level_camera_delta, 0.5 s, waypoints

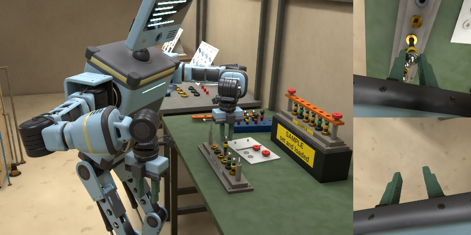R -80 550 844, 0 100 1, 85 0 -53, 38. L 197 586 1310, 1 100 1, 97 -1 24, 23. Base. Camera 731, 0 36 93, 100 0 0

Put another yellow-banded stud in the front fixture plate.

R500500500500500500500 L500516500500500499477 B500500500
